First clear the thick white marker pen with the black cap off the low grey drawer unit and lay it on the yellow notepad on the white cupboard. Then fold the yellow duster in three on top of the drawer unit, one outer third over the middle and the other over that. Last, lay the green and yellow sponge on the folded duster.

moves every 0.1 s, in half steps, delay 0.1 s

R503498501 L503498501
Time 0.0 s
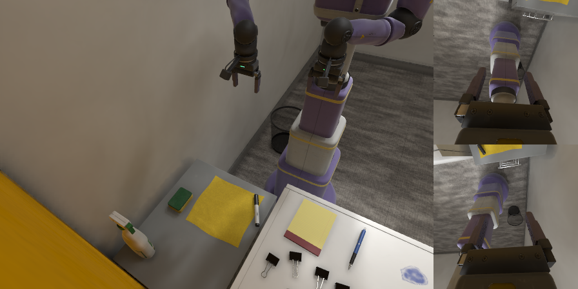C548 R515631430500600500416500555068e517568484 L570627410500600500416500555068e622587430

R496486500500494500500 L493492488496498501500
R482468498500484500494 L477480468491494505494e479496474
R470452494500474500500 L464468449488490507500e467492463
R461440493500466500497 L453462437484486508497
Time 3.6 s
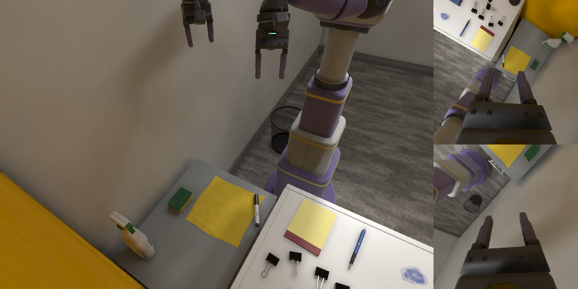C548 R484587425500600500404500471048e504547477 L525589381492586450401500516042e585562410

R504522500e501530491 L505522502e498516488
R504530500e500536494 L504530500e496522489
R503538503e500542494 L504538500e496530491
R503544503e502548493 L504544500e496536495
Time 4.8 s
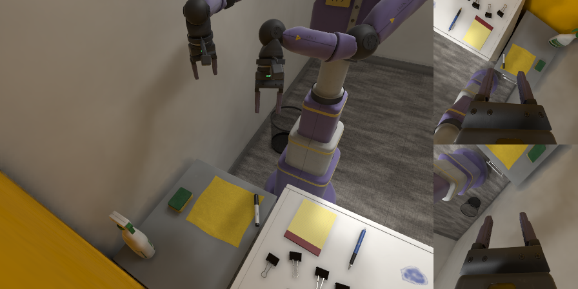C548 R485614425500600500404500471048e504573477 L526616380492586449401500516042e585586407

R504538500e500542494 L505538502e496536500
R504538500e499542492 L504538500e496536500
R505536502e500542494 L504536500e494536500
R505538502e500542494 L505538502e496538500
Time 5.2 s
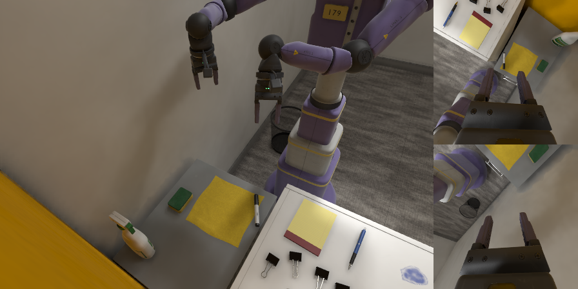C548 R485623425500600500404500471048e504583477 L526625380492586449401500516042e585595407

R503538501e500544494 L505538502e496538500
R503540501e499544492 L504540500e496538500
R504542500e500544494 L504542500e496538500
R505538502e500542494 L504538500e496538500
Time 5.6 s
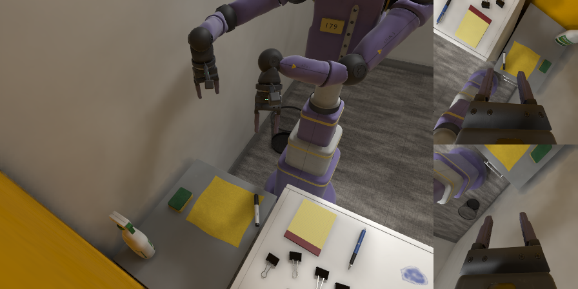C548 R484631425500600500404500471048e504592477 L526633381492586450401500516042e585605406

R505536502e500542494 L504538500e496538500
R503538503e500542494 L505538502e496538500
R503540501e500542494 L505538502e496536500
R504534500e499538492 L504534500e495534498
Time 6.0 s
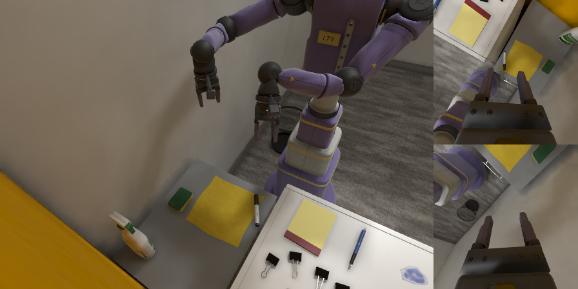C548 R485641425500600500404500471048e504602477 L526644381492586449401500516042e585614406

R504534500e498540494 L504536500e495534498
R503536501e498540494 L504536500e495536498
R503538501e498542494 L503536501e494538500
R505540502e500544494 L503540503e494540500
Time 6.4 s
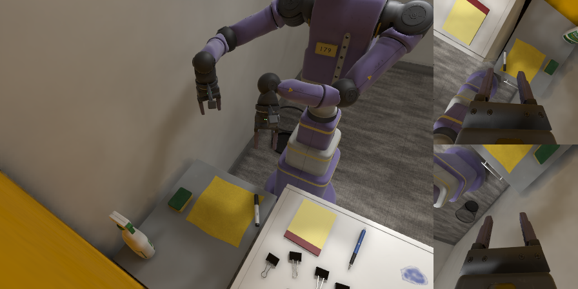C548 R484650425500600500404500471048e504610477 L526652380492586449401500516042e585623405

R505538502e500544494 L505540502e495540498
R503534501e497542493 L504536500e495538498
R503530501e497540493 L504528500e494536496
R504522500e497534493 L504522500e494530496
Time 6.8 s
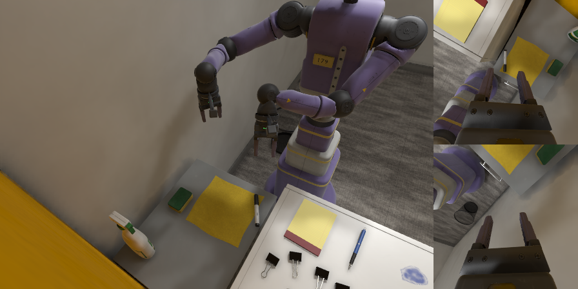C548 R484658425500600500404500471048e503620477 L526661381492586450401500516042e585633405

R504514500e498522494 L504514500e495518498
Re500512494 L503506501
hold
hold
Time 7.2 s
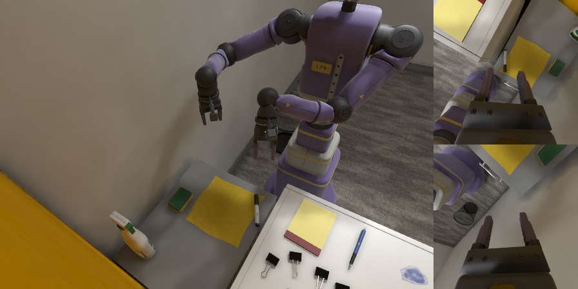C548 R485661425500600500404500471048e503625477 L526663381492586450401500516042e584638404

hold
R505504502 L504502500
R503512503e500514494 L504512500e498508501
R503522501e500526494 L504522500e496522500
R504532499e497536493 L503532501e495532498
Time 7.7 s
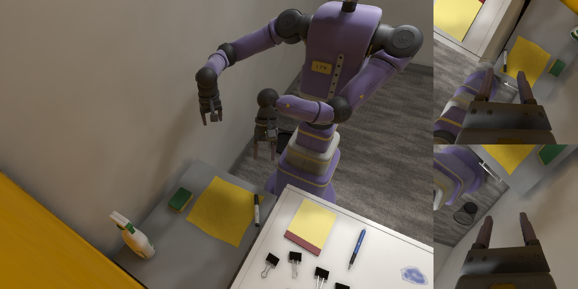C548 R485662425500600500404500471048e503626477 L526665381492586450401500516042e584639404

R503540501500500500500e498544494 L503540501e495540498
R503548501e500548496 L504548500e497546499
R504550500e500548496 L504550500e497544499
R505542502e498544494 L504544500e497540499
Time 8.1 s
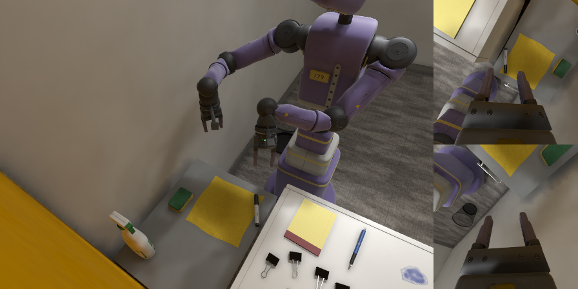C548 R485672425500600500404500471048e503635477 L526674381492586450401500516042e584649404

R503538503e498540494 L505540502e495540498
R503538501e498540494 L503538503e495540498
R503536501500500500500e497540493 L503536501e494538496
R503538501e498542494 L504538500e495538498
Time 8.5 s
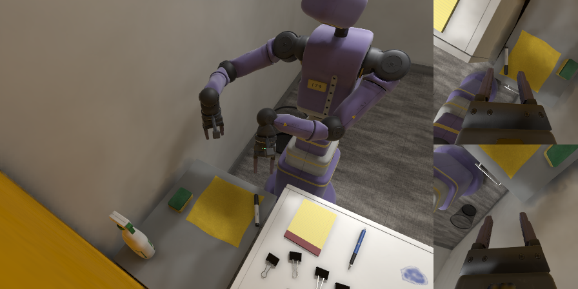C548 R485682425500600500404500471048e502645477 L526684381492586449401500516042e584658403

R503538501e498540494 L504538500e495538498
R504534500e496538495 L503534501e494538496
R503536501e496540495 L503536501e494540496
R503538501e496542495 L504538500e495542498
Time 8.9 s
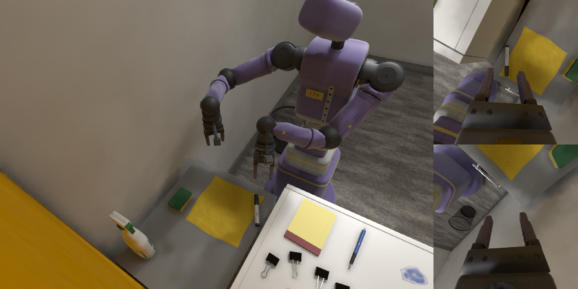C548 R485690425500600500404500471048e502653477 L526693381492586450401500516042e584668403

R503540501e498544494 L504540500e495542498
R503538503e496542495 L503540501e494540496
R503538503e496542495 L502538499e494540496
R503540501e496542495 L504538500e495542498
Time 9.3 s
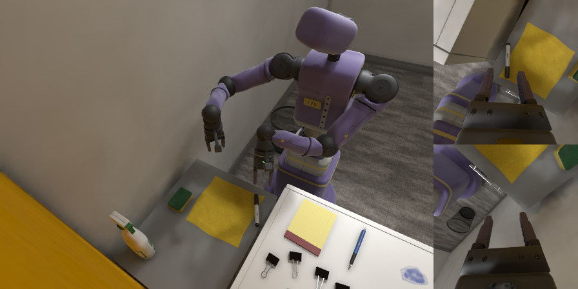C548 R485699425500600500404500471048e501662478 L526702381492586450401500516042e584678402

R504538500e496540495 L504536500e494542496
R504534500e496540495 L503536501e494540496
R503528501e496538495 L503530501e493538494
R503520501e494532496 L503520501e492532495
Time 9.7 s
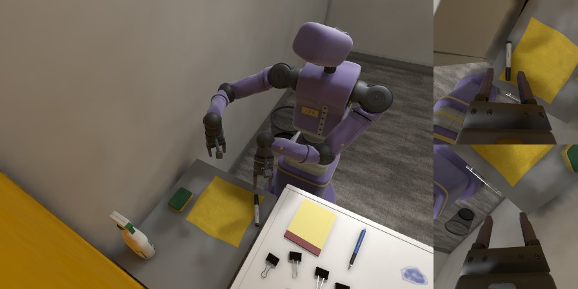C548 R485708425500600500404500471048e500671478 L526710381492586449401500516042e583688401

R503510501e496520495 L504510500e494518496
hold
L503500501
hold
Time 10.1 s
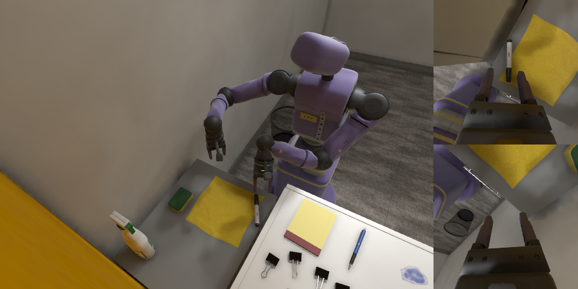C548 R485711425500600500404500471048e499675478 L526713381492586449401500516042e582693400

hold
hold
L498516490500496500500
L492536478500494500503
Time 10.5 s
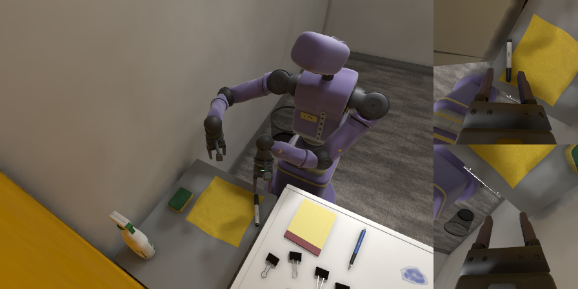C548 R485711425500600500404500471048e499675478 L526714380492586449401500516042e582693400

L490542474501494502500
L488542474501494502497
L488542474
L488540474501496502500
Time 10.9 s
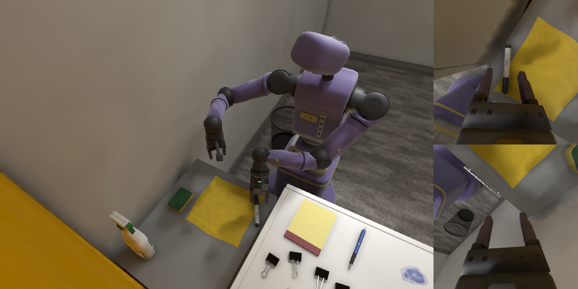C548 R485711425500600500404500471048e499675478 L523722375494586449401500511045e581692401

L492530479501496502500
L498520488500496500500
L500510496
hold
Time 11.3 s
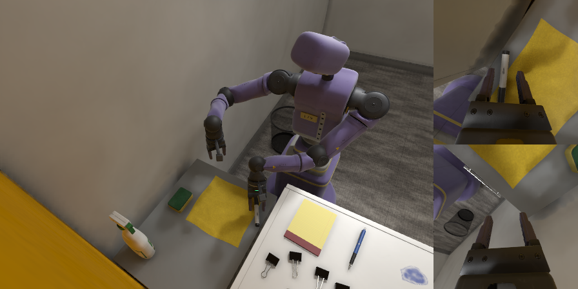C548 R485711425500600500404500471048e499675478 L521730370496586450400500508039e579689401

L504498500501500502500
hold
hold
hold
L501522491
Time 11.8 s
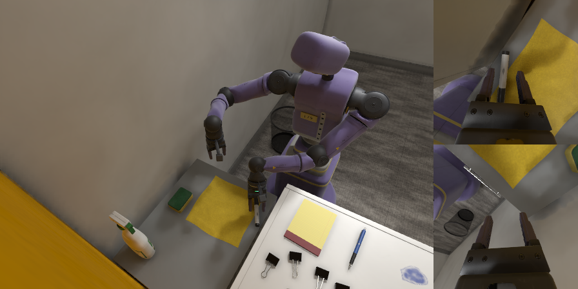C548 R485711425500600500404500471048e499675478 L521730370496586450400500507039e579689401

L500544483
R503498501 L502544489
L504536499
L502526506e484474502
